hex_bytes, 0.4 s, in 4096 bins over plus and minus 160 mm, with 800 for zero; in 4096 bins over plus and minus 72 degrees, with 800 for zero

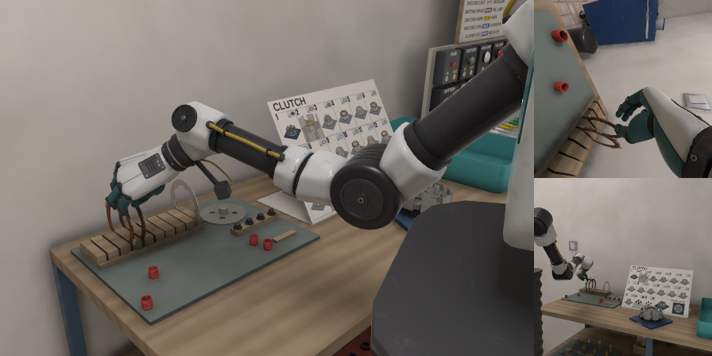R -262 381 820, -48 71 51, -73 0 -69, 11, tips 15 34 124, 24 60 125, 6 60 125, -10 40 66, -21 39 60. Base. Camera 512, 0 37 93, 100 1 0

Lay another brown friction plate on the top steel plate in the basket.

800800800800800800E32800800800800800800800800800800800800800800800800800800
